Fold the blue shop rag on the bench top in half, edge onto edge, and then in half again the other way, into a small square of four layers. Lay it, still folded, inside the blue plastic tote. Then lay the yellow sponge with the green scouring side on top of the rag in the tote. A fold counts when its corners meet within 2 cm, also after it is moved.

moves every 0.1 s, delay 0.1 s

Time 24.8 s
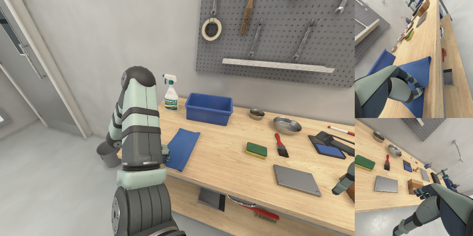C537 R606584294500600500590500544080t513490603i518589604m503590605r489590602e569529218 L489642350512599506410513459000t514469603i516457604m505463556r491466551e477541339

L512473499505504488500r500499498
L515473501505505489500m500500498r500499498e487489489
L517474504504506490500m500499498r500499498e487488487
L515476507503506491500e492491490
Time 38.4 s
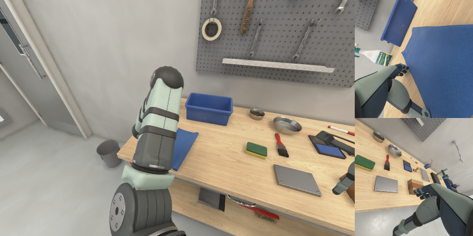C537 R606583294500600500590500544080t513490603i518589604m503590605r489590602e569529218 L481650372485598510458503409081t513531588i518391590m503392593r489391590e496540338

L496493501495506503500t499491507i500505503
L498486501496504502500t499492506i500505503m500503502r500503502
L499479499499502500500t500504498i500498499m500497499r500496496
L501476497498504495500r500495496
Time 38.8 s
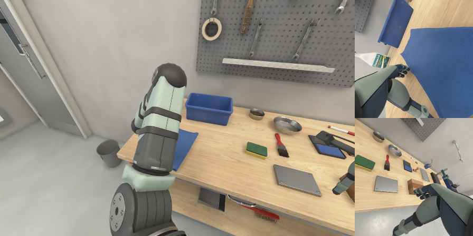C537 R606583294500600500590500544080t513490603i518589604m503590605r489590602e569529217 L480646372483598505453496412081t513523595i518396594m503395594r490396594e498538336

L503476496496507491500
L503477496496509490500
L503479497496510490500
L502486497497506493500
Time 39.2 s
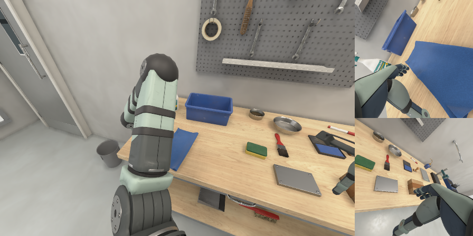C537 R606583294500600500590500544080t513490603i518589604m503590605r489590602e569529218 L482636371496600502443499418081t513529591i518392592m503392593r490391590e492532331

hold
hold
hold
hold
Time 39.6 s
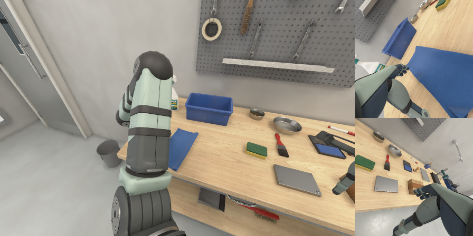C537 R606583294500600500590500544080t513490603i518589604m503590605r489590602e569529218 L483633371500600500440500420081t513529591i518392592m503392593r490391590e489530330

Lt500499502i500502503m500501501
Lt501494506i500507507m500505505r500503502
Lt501487509i500513510m500510508r500508506
Lt501484509i500515509m500513509r500515511
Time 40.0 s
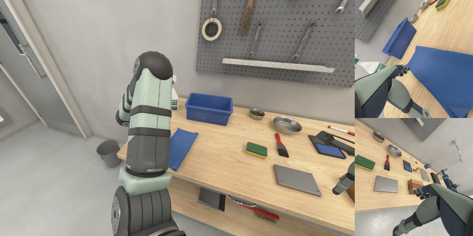C537 R606583294500600500590500544080t513490603i518589604m503590605r489590602e569529218 L482634371500600500440500420081t513526595i518395596m503394595r490392590e489530330

Lt500486507i500509505m500514508r500512509
Li500508503
L499499499t499496502i500504502m500506503r500507503
Lr500505502
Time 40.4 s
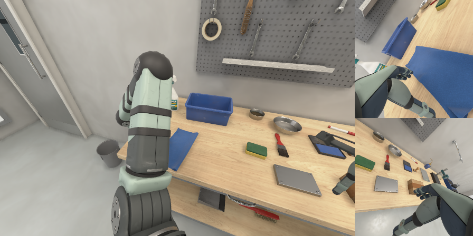C537 R606583294500600500590500544080t513490603i518589604m503590605r489590602e569529218 L482634371500600500440500420081t513511603i518408603m503409604r490405600e489530330

hold
hold
hold
Lt500502499i500498499m500499499
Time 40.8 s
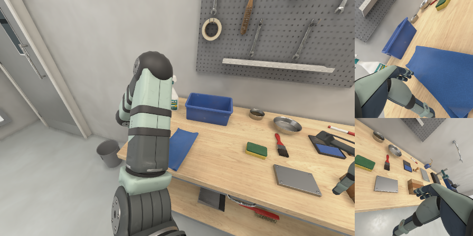C537 R606583294500600500590500544080t513490603i518589604m503590605r489590602e569529218 L482634371500600500440500420081t513510603i518410604m504410605r490410602e489530330

Lt500507497i500493496m500494497r500497499
Lt500515492i500486492m500490494r500493496
Lt500518488i500481487m500483489r500485491
Lt500514489i500483488m500487491r500485489
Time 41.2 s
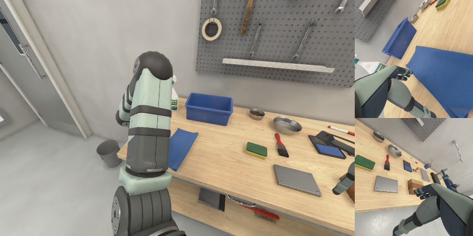C537 R606583294500600500590500544080t513490603i518589604m503590605r489590602e569529218 L482634371500600500440500420081t513520599i517404601m503403601r490406600e489530330

Lm500492494
Li500495495m500494495r500494495
Lt500502498i500499498r500495496
L500500498501500500500t500500501i500505503m500501501r500500501
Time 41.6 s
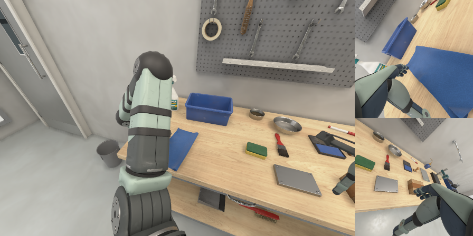C537 R606583294500600500590500544080t513490603i518589604m503590605r489590602e569529218 L482634371500600500440500420081t513530590i518390590m503391593r490392590e489530330

L499504496504497503500t500496504i500507505m500505504r500505504
L497510494506494507500i500505504r500505504
L496513493508492509500t500496503i500505504m500505504r500506504
L496513493509491510500t500497502m500504503
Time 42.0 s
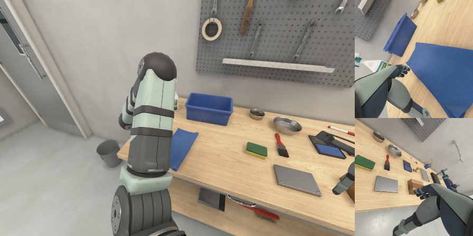C537 R606583294500600500590500544080t513490603i518589604m503590605r489590602e569529218 L482637370493600506445501416081t513528593i517396594m503395595r490395593e491531331

L497513494507494507500
L498514496503497503500t500498502
L498516498501499501500t500499501i500501501
L499516499t500497502i500503502m500502501
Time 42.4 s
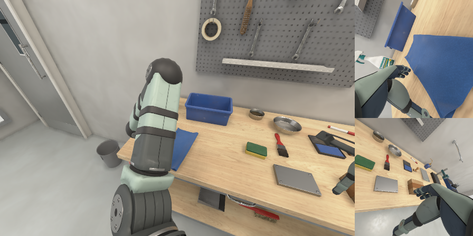C537 R606583294500600500590500544080t513490603i518589604m503590605r489590602e569529218 L480643368484598513452503412081t513525595i517399597m503398598r490398595e495534334

L499513498t500499500i501500500m500500501
L500509498t500500499i500498498m500498498r500498499
L500505499500499500500t500501499m500498498
L498503500500497500500i500498499m500499499r500499499
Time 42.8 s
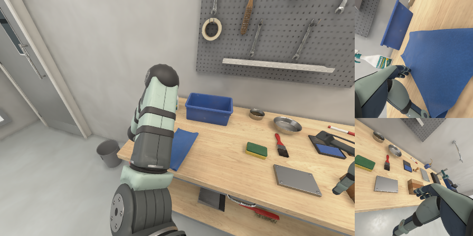C537 R606583294500600500590500544080t513490603i518589604m503590605r489590602e569529218 L480648368483598513452503412081t511524595i518399597m503398598r490397594e493539338

L498503502501497500500t502502498i500497498m500498498r500498498
L498503502501497500500t502502499i500498499m500498499r500499499
L497504502500496499500t503504497i500497497m500496497r500497498
L497503501500496499500i500497498
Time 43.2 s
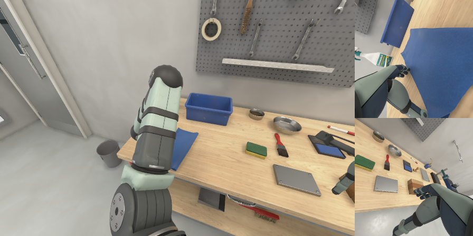C537 R606583294500600500590500544080t513490603i518589604m503590605r489590602e569529218 L480649370482598511456502410081t511527593i518396595m503396596r490396593e495539338

L497503501501496500500t503503497i500496496m500497497r500496497
L497503501501496500500i500496497
hold
Lt503500500m500499500
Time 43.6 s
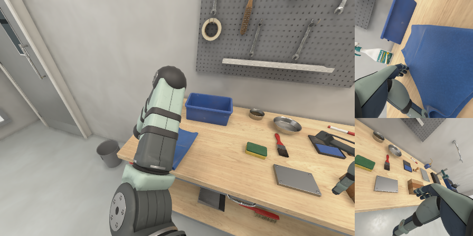C537 R606583294500600500590500544080t513490603i518589604m503590605r489590602e569529218 L479650371481598510461502408081t512531589i518391591m503393593r489392590e498540338

Lt501498501i500501500r500502502
Lt501494505i500504503m500501501r500505504
Lt500491507i500506504m500503501
L499499499500500500500t500490507
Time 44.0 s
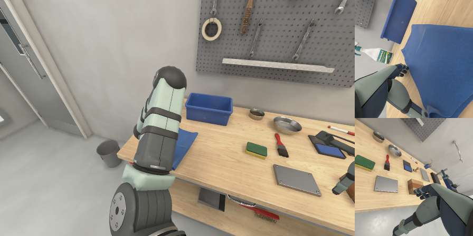C537 R606583294500600500590500544080t513490603i518589604m503590605r489590602e569529218 L479650370481598510461502408081t512530589i518392591m503392593r490394592e498540338

L498497500499501500500t501490507i500505503m500503501r500502501
L497496501499504500500
L495495502500508500500t501496503i500502501m500501501r500502501
L494489502501507499500t500500501
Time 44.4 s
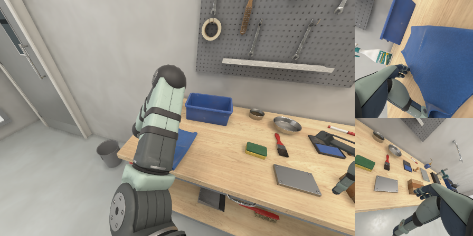C537 R606583294500600500590500544080t513490603i518589604m503590605r489590602e568529218 L478649371481598509459500409081t512523595i517396594m503395594r490397594e497539337

L494480501t500501500r500502501
L498476499498503496500t500497502i500502502m500502502r500501501
L503476496494507492500t500504498i500497499m500498500r500499500
L506477495492509489500t500500501i500500501m500502502r500503502
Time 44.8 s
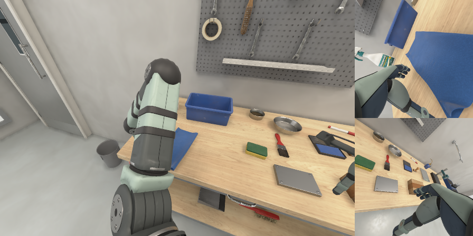C537 R606583294500600500590500544080t513490603i518589604m503590605r489590602e569529218 L477641371486599508451500413081t513521597i517398595m503396596r490399595e494535334

L506478496493509489500t500497502i500504503m500505504r500506504e490492495
L504485496495507493500t500492505i500509506m500509507r500510506e496498499
Lt500490505i500511507m500511507r500511506
Lt500492504i500511507m500512506r500512504
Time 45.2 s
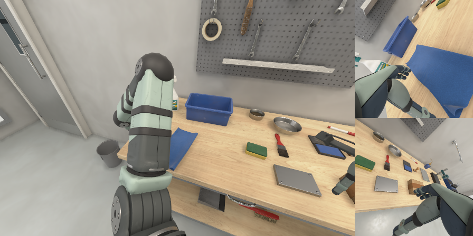C537 R606584294500600500590500544080t513490603i518589604m503590605r489590602e569529218 L480633370500600500441500419081t513518599i517402599m503401600r490405599e490531331

L500499499t500495503i500511506m500512504r500511502
Lt500496502i500512503m500512502r500507500
Lt500496502i500512502m500507501r500505500
Lt500493502i500506500m500505500r500505500
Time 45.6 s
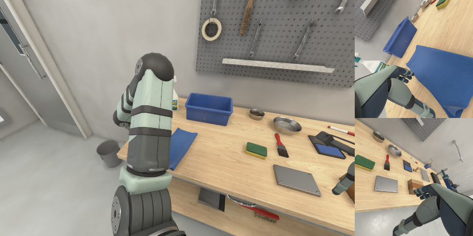C537 R606584294500600500590500544080t513490603i518589604m503590605r489590602e569529218 L480633370500600500441500419081t513511603i517416605m504416605r490417602e490531331

Lt500491501i500504500m500505500
Lt500494501m500501500
Lt500495501i500506500m500503500
Lt500501500i500501500
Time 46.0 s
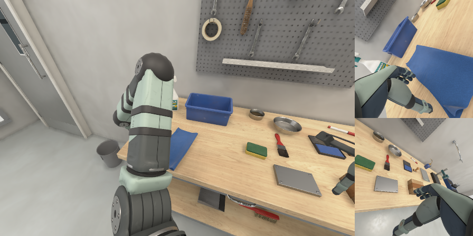C537 R606584294500600500590500544080t513490603i518589604m503590605r489590602e569529218 L480633370499600500441500419069t513503605i517422605m504420605r490421602e490531331

Lt500500499i500499500
Lt500501499i500496500m499500500
Lt500503499i500494500m500496500r500498500
Lt500507499i500491499m500492500r500494500
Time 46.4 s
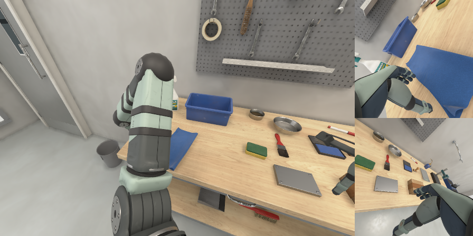C537 R606584294500600500590500544080t513490603i518589604m503590605r489590602e569529218 L480633370499600500441500419069t513503604i517421605m503422605r490422602e490531331

Lt500507499i500491499m500490500r500490500
Lt500505499m500492500r500493500
Lr500495500
Lr500497500
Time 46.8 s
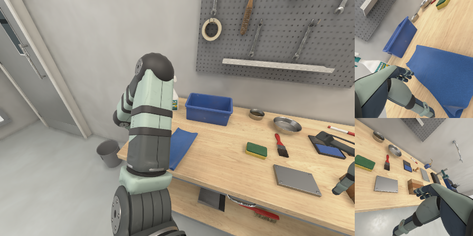C537 R606584294500600500590500544080t513490603i518589604m503590605r489590602e569529218 L480633370499600500441500419081t513510603i517411604m503411606r490413602e490531331

hold
L500499498500501500500t500494502i500502501m500502500r500502500
L499500495500505500500t500490501i500505501m500505500r500507500
L499501492501509499500t500487501i500508501m500509500r500510500
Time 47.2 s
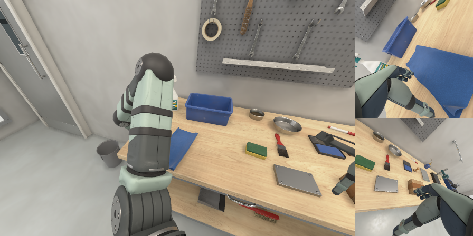C537 R606584294500600500590500544080t513490603i518589604m503590605r489590602e569529218 L480633370499600500439499420081t513508604i517412605m503411605r490412602e490531331

L499502490501510499500t500488500i500510500m500511500r500511500
L499502490500510499500t500490500i500510500m500511500r500511500e495507507
L499501490500511499500t500490500i500511500m500511500r500511500e496508507
L499502491501511499500t500489500i500511500m500511500r500511500
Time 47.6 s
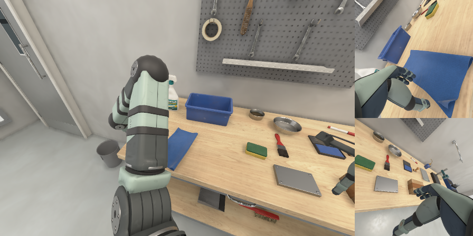C537 R606584294500600500590500544080t513490603i518589604m503590605r489590602e569529218 L480634366501600501428501431058t513494605i517424605m503424605r490425602e486533333

L499502491501510499500t500488500i500511500m500512500r500511500
L499501490501510499500t500489500i500511500m500512500r500511500
L499501490501511499500t500495500r500505500
L499502491500511499500t500497499i500504499m500502499r500505500
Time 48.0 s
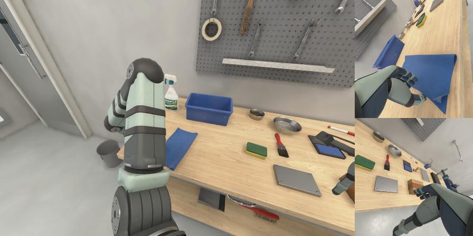C537 R606584294500600500590500544080t513490603i518589604m503590605r489590602e569529218 L480635362503600502418503443031t513481605i517438606m503438606r490438602e483535335

L499502491500510499500t500500499i500502500m500502500r500502500
L499502491500510499500r500504500
L499503490501511499500t500496500i500503500m500503500
L499503491501511499500t500500501i500501500m500501500
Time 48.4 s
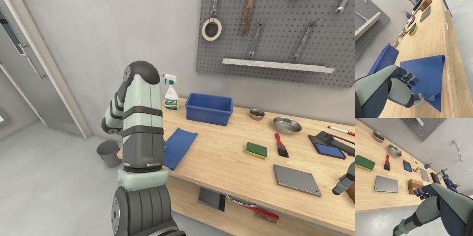C537 R606584294500600500590500544080t513490603i518589604m503590605r489590602e569529218 L480637359504600502410505457027t513480604i517441605m503440605r490442602e480537336

L499504494500508500500t500501501i500501500m500501500
L499505495500506500500t500496499i500504499m500503499
L499505497500504500500t500499500i500502500m500502500
L499505498500503500500t500495499i500502500
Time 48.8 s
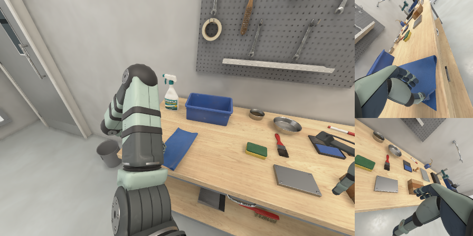C537 R606584294500600500590500544080t513490603i518589604m503590605r489590602e569529218 L480639357505600502405505468022t513478604i517444605m503443605r490443602e478539338

L498505498500503500500t501491498i500503499m500502499
L498506498500503500500t500501500i500499500m500500501
L497507498m500499500
L496508498m500499500
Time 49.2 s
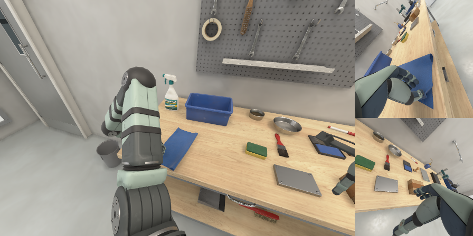C537 R606584294500600500590500544080t513490603i518589604m503590605r489590602e569529218 L479642357505600501404505472017t513474603i517445605m503444605r490443602e477541339

L496509498
L496509497
L497508498
L498507498
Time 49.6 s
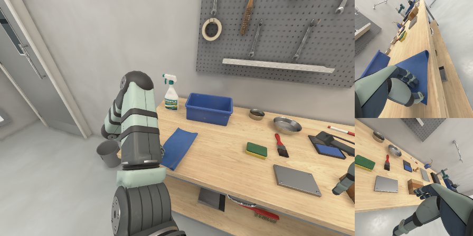C537 R606584294500600500590500544080t513490603i518589604m503590605r489590602e569529218 L478646356505600501404505472022t513477604i517443605m503443605r490443602e475544341

hold
hold
L499505500t502503501
hold
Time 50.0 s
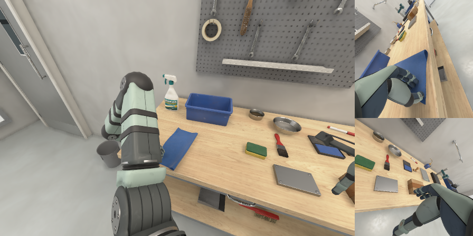C537 R606584294500600500590500544080t513490603i518589604m503590605r489590602e569529219 L477646357505600502404505473020t511476603i517443605m503443605r490443602e474545342

L499504499500500499500t501501501r500502500
L499504499501500497500t501495500i500503500m500501500r500505500
L498504499501500495500t502490498i500506499m500503500
L498505499501500495500t502488497i500507498m500503499
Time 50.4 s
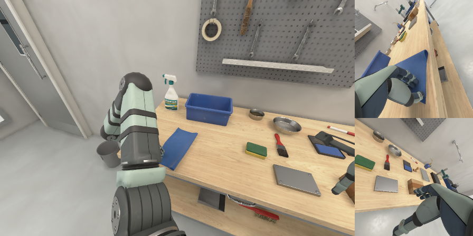C537 R606584294500600500590500544080t513490603i518589604m503590605r489590602e569529219 L477646357507600502404507473018t512475603i517444605m503444605r490446602e473546342

L498504499t502490497i500506498m500504499r500502500
Lt501495499i500504499r500502500
hold
Li500503500m500502500r500502500
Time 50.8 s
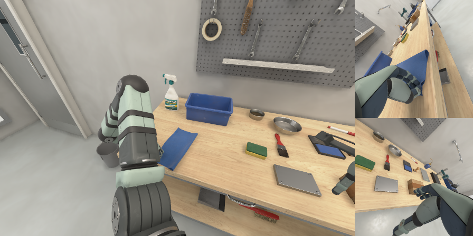C537 R606584294500600500590500544080t513490603i518589604m503590605r489590602e569529218 L477647356510599503404511473002t514463600i517450603m503448604r490449602e471547342

hold
Lt500501501i500501500
L499502498499500502500t500505502i500499501m500499501r500499500
Lt499510503i500496501m500497501r500496500
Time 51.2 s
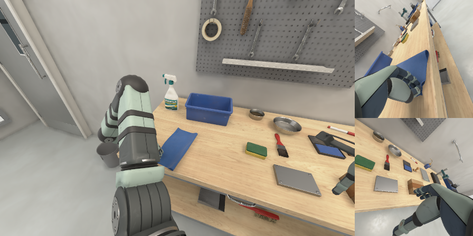C537 R606584294500600500590500544080t513490603i518589604m503590605r489590602e569529218 L477647356510599503404511473000t514463601i517451604m503449604r490450602e470548342

Lt499516504i500491502m500493502r500491500
L499503498500499501500t499517503i501489501m500492501
Lt499519503i501490501m500492501
Lt500519503i501492501
